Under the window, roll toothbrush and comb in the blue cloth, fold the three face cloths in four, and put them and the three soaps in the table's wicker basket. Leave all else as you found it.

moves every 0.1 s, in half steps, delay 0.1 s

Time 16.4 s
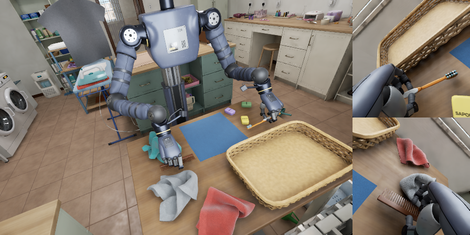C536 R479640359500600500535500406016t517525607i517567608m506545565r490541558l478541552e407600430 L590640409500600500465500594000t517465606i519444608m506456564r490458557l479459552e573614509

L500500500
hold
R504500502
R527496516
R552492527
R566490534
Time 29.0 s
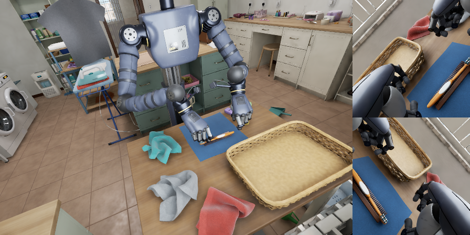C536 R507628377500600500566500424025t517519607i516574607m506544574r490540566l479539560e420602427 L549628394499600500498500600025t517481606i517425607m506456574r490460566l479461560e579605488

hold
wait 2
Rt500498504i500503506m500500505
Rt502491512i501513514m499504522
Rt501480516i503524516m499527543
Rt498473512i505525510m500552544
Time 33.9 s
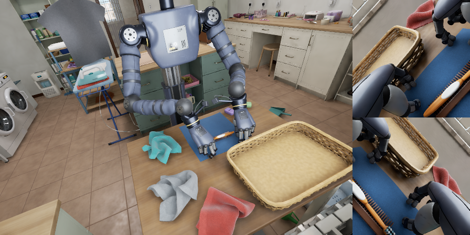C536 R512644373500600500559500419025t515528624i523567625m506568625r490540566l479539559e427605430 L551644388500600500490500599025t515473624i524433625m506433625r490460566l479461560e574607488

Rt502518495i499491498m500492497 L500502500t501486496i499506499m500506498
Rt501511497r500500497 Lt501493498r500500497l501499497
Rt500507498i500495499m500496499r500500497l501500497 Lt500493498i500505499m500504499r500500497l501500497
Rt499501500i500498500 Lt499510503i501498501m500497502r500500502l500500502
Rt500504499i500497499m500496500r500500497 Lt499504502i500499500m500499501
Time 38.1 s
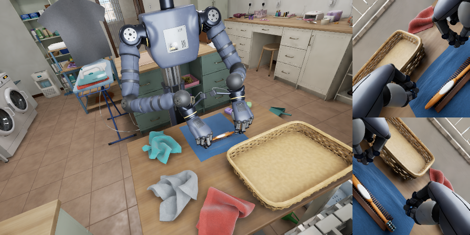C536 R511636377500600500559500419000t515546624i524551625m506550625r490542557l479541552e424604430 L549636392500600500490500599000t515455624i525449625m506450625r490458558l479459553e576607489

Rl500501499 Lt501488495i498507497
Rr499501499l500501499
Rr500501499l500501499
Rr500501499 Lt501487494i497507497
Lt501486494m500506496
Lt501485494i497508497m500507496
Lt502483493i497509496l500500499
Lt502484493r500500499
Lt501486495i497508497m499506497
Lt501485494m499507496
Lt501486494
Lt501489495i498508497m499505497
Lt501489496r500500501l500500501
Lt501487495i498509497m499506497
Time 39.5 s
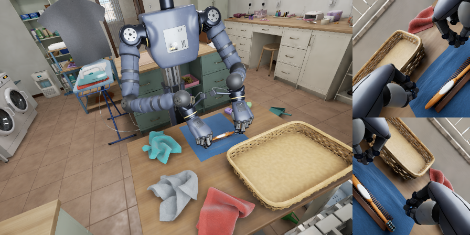C536 R511636377500600500559500419000t515546624i524551625m506550625r490543556l478542551e424604430 L549636392500600500490500599000t515455624i523449626m506450625r490458558l479459552e576607489

Lt502485493i498509496m500507496r499500500
Lt501487495i498508497m500506497
Lt501489496i498507497
Lt501486495i498508497
Lt501487495
Lt501489495i498507497m500505497
Lt501491496i497506497m500505497r500500501
R500498500500496500500t502517492i497492496l500500501 L502498500500504498500t500492497i498506498m500504498
R498496498498484502500t501508496i498496498m500497498r500499503 L504496498498516496500t500497498i499502499m500500499r500501502l501501502e522488497
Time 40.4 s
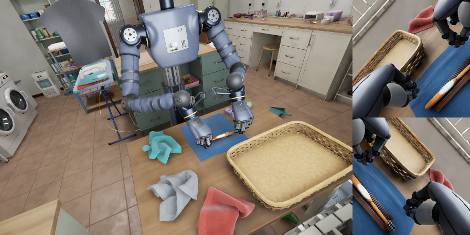C536 R511636377500600500559500419000t515546624i524551625m506550625r490543556l478542551e424604430 L549636392500600500490500600000t516455624i524449626m506451625r490458558l478459553e576607489

R496494494494472504500t500495500i500503500m500504500r500498508l501498505 L506494498498528494500t499505500i500497499m500494500r500501505l501502503
R497494492494468506500t500488501i501508501m501509501r500498506l501497507 L508496499498534494500t499511501i501491500m500490501r500500504l500501502
R497494492494466506500t500490501i500506500m500507500l501498506 L508494497498534494500t499508501i500494500m500493501r500500504l500500502
R496496494494466504500t500488501i500509500m500509501r500500502l500499504 L508494499499532492500t500511501i499491501m500491501l500500502
R494494494494468504500t500494500i499505500m500505500r500500502 L508494499499532492500t500506500i499495500m500495500r500500502
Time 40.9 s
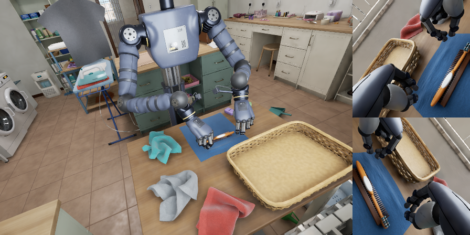C536 R510634375497600494578499438007t515536624i524558625m506558625r490540562l479539558e420600425 L552635391506600498517501599007t515464624i525442626m507442625r490459564l478460556e584602488

R494494494496468504500t500493500i500507500m500507500r500500502 L506494498498532494500t500508500i499493500m500493500l500500502
R497494492494468504500t500495500r500500502 L508494497498532494500t500504500i500496500m500497500r500501501
R496494494494468504500t500494500i500506500m500506500r500500502 L508494497498534494500t500506500i500494500m500494500
R496496494494468504500t500495500i500505500m500505500 L508498499498532494500r500501501l501500501
R498500496494468502500t500494500i500505500m500505500 L504500498496532494500t500506500i500494500m500494500
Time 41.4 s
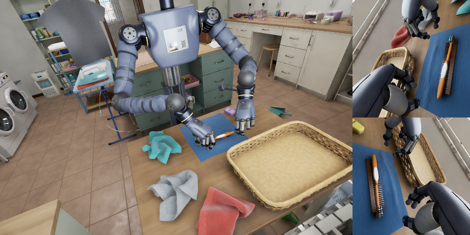C536 R509633373496599487593500464026t515526624i524568625m506568625r490540566l478539559e417595420 L554633390512599494546500589026t515473624i524433626m507433625r490460566l478460559e590597487

R498502498492468501500t500495500i500505500m500505500 L500502500494532494500
R500504500492470499500t500495500i500504500m500504500 L500502500494530496500t500506500i500495500m500495500
R500504500494470500500t500494500i500505500m500505500 L500504500494530496500t500505500i500496500m500496500
R500504498494470500500i500504500m500504500 L502504498494530496500t500505500i500496500m500495500
R500502498492470499500t500495500i500505500m500505500 L502504498494530496500t500505500i500496500m500496500
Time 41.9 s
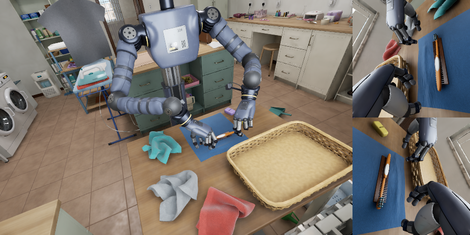C536 R509634372500598480600499492041t515518624i524575625m506575625r490540566l478539559e415592418 L554634390514598485569501572040t515481624i524426626m507426625r490460566l479461559e593594487

R500504500492468499500 L500504500494532496500t500504500i500496500m500496500
R498504500492468499500t500495500i500505500m500505500 L500504500494532496500t500505500i500495500m500496500
R498504498492470499500 L502504500494530496500i500496500m500496500
R500504498492470499500t500495500i500505500m500505500 L502504500494530496500t501505500i500495500m500495500
R500504498492468499500 L500504500494532496500
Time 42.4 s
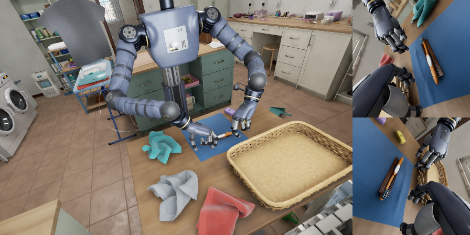C536 R509635372507596473598499521054t515512624i524581625m506582625r490540566l478539559e415589416 L555635389513596476587501550053t514487624i524419626m507419626r490460566l479461559e595591485

R500504500494474500500 L502504498494526496500t500503500
R500502500498486500500 L500502498496514498500
L500500500t500501500
hold
hold
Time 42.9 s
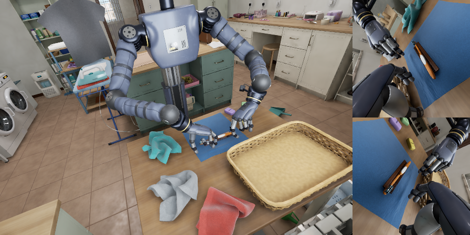C536 R509635371511595471593500536059t515510624i524584625m506584625r490540566l478539559e416589415 L555635389511595471593500536060t515491625i524416626m507416626r490460566l479461559e595591484

Ri500501500
Rt500496501i498505501m499491498
Rt500488501i495513501m499474485
Rt500482500i494515500m499465467
Rt501483498i494515498m501470456
Rm501485466
hold
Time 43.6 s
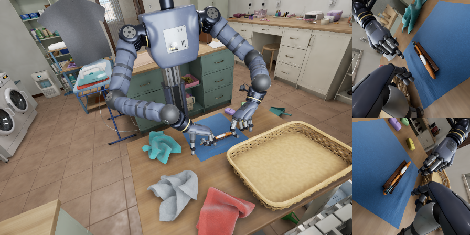C536 R509635371511595471593500536069t515490624i517603625m505545585r490540566l478539559e416589415 L555635389511595471593500536060t515491625i524416626m507416626r490460566l479461559e595591484

Ri499502499m500499494
Rm500500498
Li500499500
Lt500504500i499494500m499509497
Lt500511500i496487500m498524485
Lt500518499i494483499m499537463
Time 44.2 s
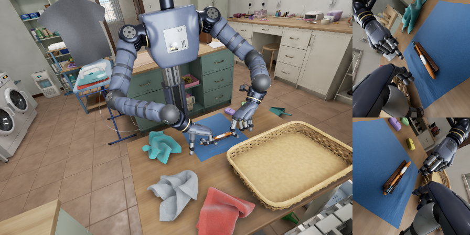C536 R509635371511595471593500536070t515488623i516602625m506543574r490540566l478539559e416589415 L555635389511595471593500536061t515492625i523413626m506422624r490460566l479461559e595591484

Lt500517498i494485498m501529457
Lt500512498i495491498m501515470
hold
Lt500502500m500501494
Lm500500495
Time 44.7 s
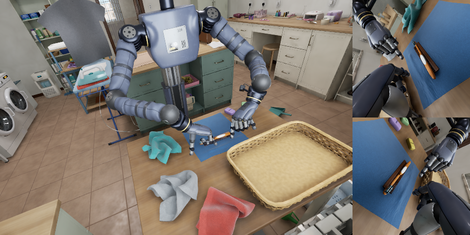C536 R509635371511595471593500536070t515488623i516602625m506543574r490540566l478539559e416589415 L555635389511595471593500536072t515513623i515394624m506457579r490460566l479461559e595591484

Rt500504501i500495500 Lt500491502i500505502
R504504498 L498504498t500492502
R506508496t499509501i499492500 L496508494t500492501i500508501
R508510497t499514501i499495499 L497510492t500488500i500512501
R506510496 L499510492i500512500
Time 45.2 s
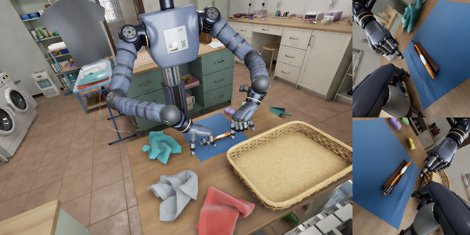C536 R510637371511595471593500536058t515495624i515593627m506543574r490540566l478539559e417589415 L554637388511595471593500536059t515503625i515402626m506457574r490460566l479461559e594591483

R506510496t500511500i500493499 L498510494t500490500i500511500
R506510496t500509500i500491500 L496510494t500489500i500510500
R504516496t500509500i500490500 L498516494t500499500i499500500
R502518496t501500500i500499500 L500520496t500494500i500505500m500500499r500500499l500500499
R500514498t501507499i501492499m500500498r500500498l501501499 Lt500499500m501500500r501500500l500501500
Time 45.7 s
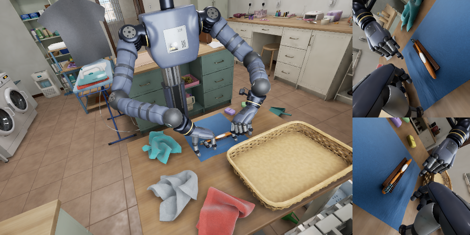C536 R511640370511595472593500536036t515512625i515581626m506543574r490540566l478539559e419590416 L554640386511595471593500536039t515490625i515415626m506457574r490460566l479461559e592592482

Rt500502500i500497500m500501500r500499500l501500500 L500504500t500497500i500503500r501500500
Rm500500501r500500501 Lt500497500i500503500m500500501r500500501l500500501
Rt500504500i500496500m500500501r500500501 Li500505499m499500500r499500500
Rt500501500i500501500 Lt501489498i501513498m500500497r499500498l500499498
R502502500i500501500 L500502500t500498500i500503500m500499500r500500499l501500500
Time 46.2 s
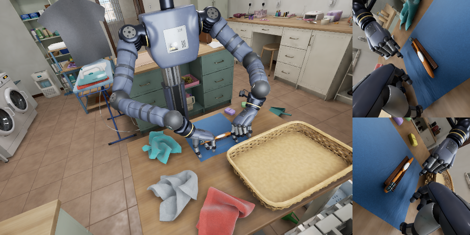C536 R512641370511595471593500536029t515516625i515576626m506544575r490540566l479539559e420590416 L554641386511595471593500536031t515485625i515423625m506457574r490460566l478461560e591592482

R506508502500498498500 L496508498500502504500t500501500i500496501m500500501r500500501
R506512504 L494512498r500500501
R502514502500500498500 L496514498
R500512500 L498512500
hold
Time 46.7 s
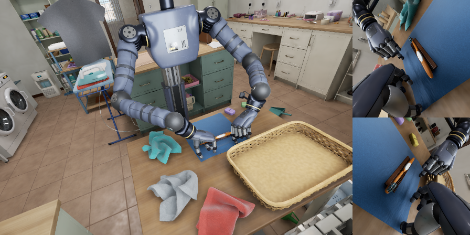C536 R513643370513595471593498536031t515515625i515578626m506544574r490540566l479539559e421592417 L553644385509595471594502535031t515485624i515422626m506457574r490460566l479461560e590593482

hold
hold
R502506500t501501500i500499500 Lt501498500i500502500
R504506500t501506499i500494499m500500499r500500499 L498504498t501493499i500506499m500500499r500500499l500500499
R504504500t501513498i501488498m500500497r500500497l500501498 L496504498t502486498i501513498m500500497r500500497l500500498
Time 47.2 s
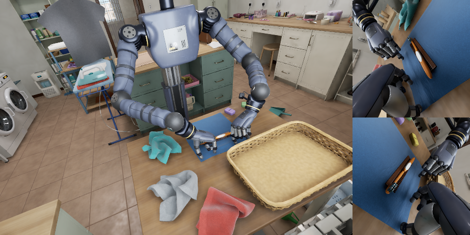C536 R513644370512595471593499536031t514514624i515576625m506544574r490540566l479539559e421592416 L553644386509595471594502535029t514484624i515424626m506457574r490460566l479461560e590593481

R506504500t502516498i502487498l500500497 L494504498500500502500t502484498i501513498l500500497
R506504502t503520496i502483496m500500497r500500497l501500497 L494504498t502481496i501516496m500500497r500500497
R506502502t502514497i501488497m500500497r500500497l501501498 L492504497t502486497i501511497m500500497r500500497l501499497
R504502502t502513497i501489497m500500497r500500497l501501498 L494502498t502487497i501511497m500500497r500500497
R504500502t500506499i500495499m500500497r500500497l500500498 L496500498t500496500i500504500m500500497r500500497l501499498
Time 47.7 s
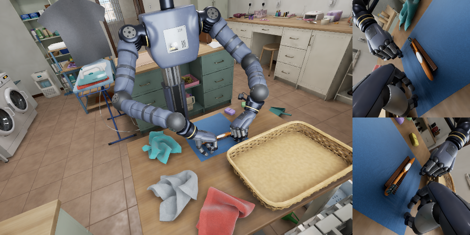C536 R514644371513595472593498536000t516538620i517556621m506544569r490540561l479540555e422592417 L551644385509595471594502535000t516461620i517444621m506457569r490460561l479460555e589594481

R506500502t500506499i500494499m500500497r500500497l500500498 L496500498t500494499i500506499m500500497r500500497l500500498
R506500502t499490505i498511505m500500506r500500506l500499505 L494500500t500498501i500502501m500500497l500500498
R504500502t499492504i498509504r500500506 L494500500t500497500i500503500m500500497r500499497l500500498
R504500502t500500501i500501501m500500503r500501503l500500503 L496500498t499509504i498492504m500500508r500500507l500501506
R504502500t501512496i502487496m500500497r500500497l500501498 L496500498t500505502i499495502
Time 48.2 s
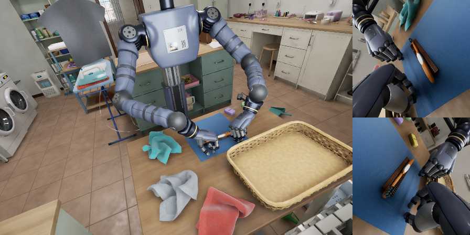C536 R516644371513595471593498536002t515535623i516561625m506543573r490540565l479539559e423592416 L550644385508595471594503535000t516460622i517445623m506457566r490460559l479460554e589594480

R504504500t502516495i503484495m500500497r500500497 L494502498t500499500i500500501m500499504r500499503l500500503
R506502500t501514495i502487495m500500497r500500497l501500498 L494504498t501493498i501506498m500500497r500500497l501499497
R506500502t501508497i501492497m500500497r500500497l501501498 L494504498t501490497i501509497m500500497r500500497l501499497
R504500502t499494503i498506503m500500505r500500504l500499504 Lt501490497i502510496m500500497r500500497l501499498
R504500502t500496502i499504502m500500505l500499504 L496502500t501494499i501506498m500500497r500500497l500500498
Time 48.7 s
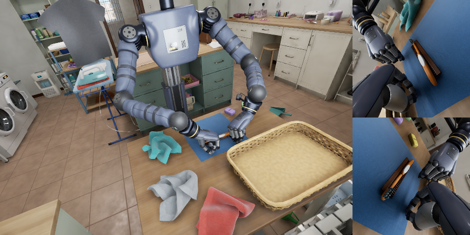C536 R517644372513595472593498536000t515541622i517553623m506543569r490540561l479540556e424592416 L549644384508595470594503535000t516457622i517447623m506457569r490460561l479460555e588594480

R506500502t500503499i500498499m500501502r500501501l500500501 L496502498t501490497i502510496m500500497l500500498
Rt502511496i502491496m500500497r500500497l501500497 L496502498t501486494i502513494m500500497r500499497l500500498
R502502500t502512496i502490496 Lt499502502i499498502m500500507r500500507l500501506
Rt502512496i502489496m500500497r500500497l500500498
Rt501508497i501492497m500500497r500500497l500500498 L498502500t500501502
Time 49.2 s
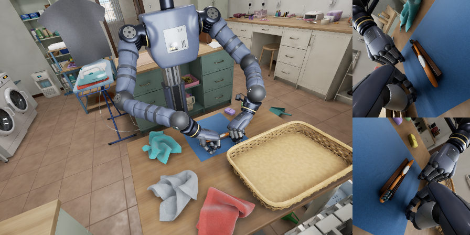C536 R518644372513595472593498536000t515543622i517553623m507543570r491540561l479539556e424592416 L548644384508595470594503535000t515459624i516446624m507457572r491460564l479461558e588594479

Rt500499502i499502502m500500505r499500505l500500504 Lt500498501i500501501
Lt500496501i500503501
Ri500501502l500500504 L502506500500500500500t501495500
R498498498t500502501i500498501 L502500500t501494499i501505499
R496486500t500502500i500497500 L502488502i501507498
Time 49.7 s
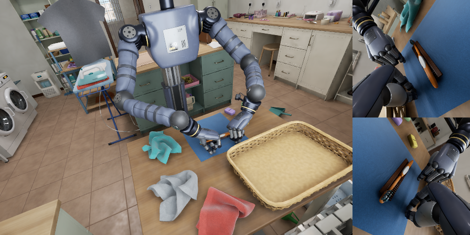C536 R517643372513595472593498536000t515541625i516554626m507543574r490540566l479539560e424592416 L548644384509595470594502535000t514457625i516446626m507457574r491460566l479461560e588594480

R488476501502506500500t500490500i499509500 L509476509502494500500t501497499i501506498
R472470502504514502500t500488499i498513500 L521470519504486500500t501503500i500499500
R458470503506522504500t500494500i499506500 L530470530506478500500t501505499i500496499
R456472501506524504500t500491500i499508500 L532472532508476501500t501513499i499486500
R466480500506518502500t500487500i500511499 L525480524506480500500t500521499i498480499
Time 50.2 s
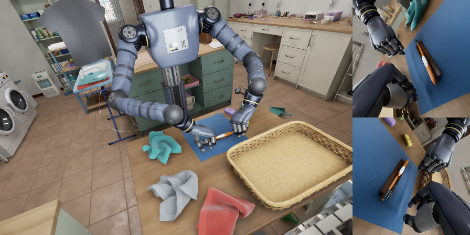C536 R509636373507596473597499523007t515531625i515563626m507543575r490540566l479539560e416590417 L554637390512596476588501548000t515463625i516443625m507457574r491460566l479461560e594592485

R484492501504508502500 L511490511i499483500
R496498500
hold
hold
Ri500502500 L500500500
